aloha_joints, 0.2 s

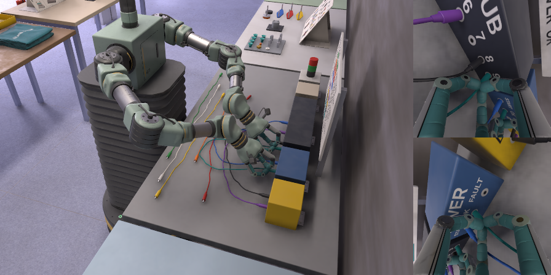R joints 83 46 -101 97 55 -56 -89, 666 -251 41, 71 8 -70, -70 7 -71, 2, tips 0 -5 129, 10 5 133, -9 5 133. L joints 81 -6 -100 68 58 -82 -60, 666 -121 42, 75 -5 -66, 66 11 74, 2, tips 0 4 129, 10 -6 133, -9 -6 133. Torso joints 347. Base. Camera 734 -1166 896, -25 74 -62, 95 32 1
[1.410, -0.107, -1.748, 1.194, 1.014, -1.423, -1.056, 0.01, 0.000, 0.004, 0.129, 0.010, -0.006, 0.133, -0.009, -0.006, 0.133, 1.455, 0.809, -1.769, 1.691, 0.960, -0.975, -1.557, 0.01, 0.000, -0.005, 0.129, 0.010, 0.005, 0.133, -0.009, 0.005, 0.133, 0.347, 0.000, 0.000, 0.000]

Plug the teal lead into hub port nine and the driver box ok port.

[1.407, -0.113, -1.748, 1.147, 1.002, -1.388, -1.090, 0.00, 0.000, 0.001, 0.128, -0.002, 0.002, 0.124, 0.003, 0.001, 0.124, 1.454, 0.790, -1.768, 1.646, 0.961, -0.952, -1.581, 0.00, 0.000, -0.003, 0.128, -0.002, -0.002, 0.124, 0.003, -0.002, 0.124, 0.347, 0.000, 0.000, 0.000]
